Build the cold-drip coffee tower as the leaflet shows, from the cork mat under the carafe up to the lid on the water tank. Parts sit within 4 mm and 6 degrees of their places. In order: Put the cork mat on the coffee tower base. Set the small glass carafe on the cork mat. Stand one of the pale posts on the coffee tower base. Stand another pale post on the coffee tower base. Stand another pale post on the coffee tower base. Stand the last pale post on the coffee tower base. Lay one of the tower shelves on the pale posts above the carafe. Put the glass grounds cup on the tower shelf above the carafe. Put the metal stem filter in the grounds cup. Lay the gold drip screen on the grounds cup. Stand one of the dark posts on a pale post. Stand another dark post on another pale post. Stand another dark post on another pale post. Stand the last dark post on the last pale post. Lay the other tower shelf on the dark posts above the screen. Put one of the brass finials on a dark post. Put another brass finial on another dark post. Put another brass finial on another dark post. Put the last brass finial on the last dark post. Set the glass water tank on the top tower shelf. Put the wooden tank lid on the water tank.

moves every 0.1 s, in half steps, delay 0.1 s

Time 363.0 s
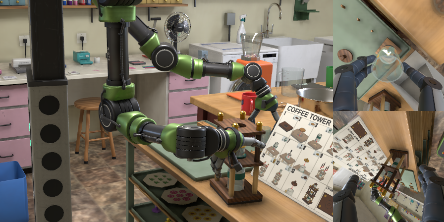C516 R553622569540562567416555499126t500425646i512574647m488574647e466600603 L601645703500600500587500450051t500534645i512466647m488465647e501574710

L498482500
hold
hold
L498496502
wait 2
L492490501
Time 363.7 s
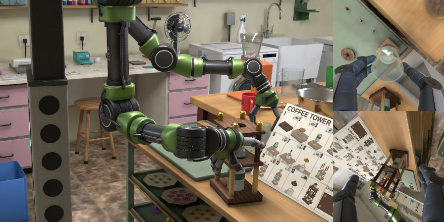C516 R553622569540562567416555499126t500425646i512574647m488574647e466600603 L601642703500600500587500450051t500534645i512466647m488465647e500575710

L486482502500502500500
L473464502500504500500
L462448500500506500500
L448428498500508500500
L440416494500510500500
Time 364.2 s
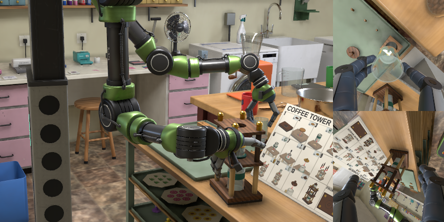C516 R553622569540562567416555499126t500425646i512574647m488574647e466600603 L597635703500600500586500448051t500534645i512466647m488465647e496578710

L437408486500512500500
L439408474500514502500
L443412462500518502500
L445418455500522502500
L448418449500524502500
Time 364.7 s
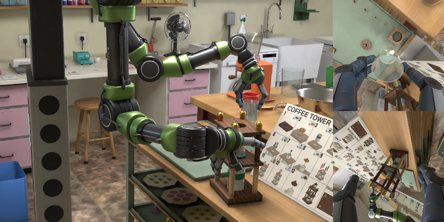C516 R553622569540562567416555499126t500425646i512574647m488574647e466600602 L585616698501600500580500440051t500534645i512466647m488465647e488585709

L448416445500524502500
L450416443500524502500
L452418444500524502500
L452420444500524502500
L451422437500524500500
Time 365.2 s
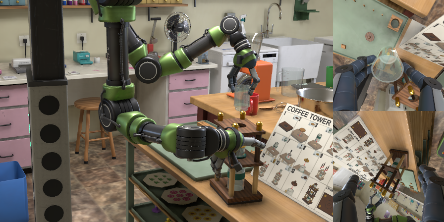C516 R553622569540562567416555499126t500425646i512574647m488574647e466600602 L574599686500600500568500427051t500534645i512466647m488465647e487585705

L453428430500524500500
L454434420498524502500
L461446413498520502500
L470460408500516502500
L477476405500512500500
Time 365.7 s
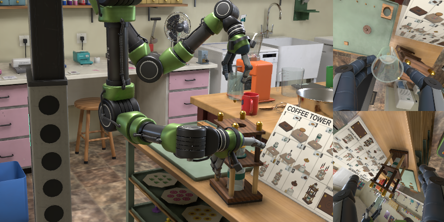C516 R553622569540562567416555499126t500425646i512574647m488574647e466600602 L565585669500600500554500416051t500534645i512466647m488465647e489583699

L482486402500510500500
L486492396500510500500
L491496391500510500500
L495496394500510500500
L496498402500510500500
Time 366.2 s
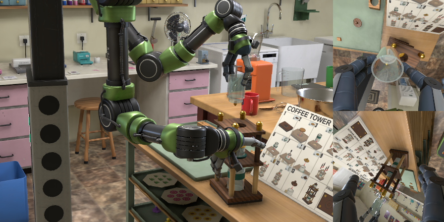C516 R553622569540562567416555499126t500425646i512574647m488574647e466600603 L562583647500600501547501412051t500534645i512466647m488465647e491580688

L494504422500508500500
L493512442500506500500
L496522463
L498528477
L498532486
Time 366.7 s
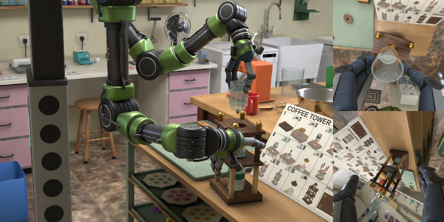C516 R553622569540562567416555499126t500425646i512574647m488574647e466600603 L562585632499600502543502410051t500534645i512466647m488465647e491577680

L500534490
L499530494
L499526496
hold
L496506499
